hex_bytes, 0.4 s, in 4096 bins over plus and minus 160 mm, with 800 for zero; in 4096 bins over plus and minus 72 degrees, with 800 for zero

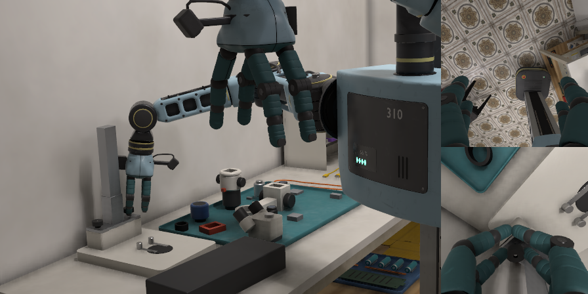R -223 482 1647, -14 99 -2, 13 0 -99, 0, tips 18 -10 128, 19 4 126, -19 19 131, -19 -16 131. L 35 137 771, 0 100 0, -47 0 88, 112, tips 19 66 131, 19 -66 131, -19 -66 131, -19 66 131. Base. Camera 567, -1 20 98, 100 5 0

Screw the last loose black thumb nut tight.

7C577A7FF76F80841DB7680077E81D8008BF8318008E5833800715831800800800800800800000800800800800800800800800800800800800800800800
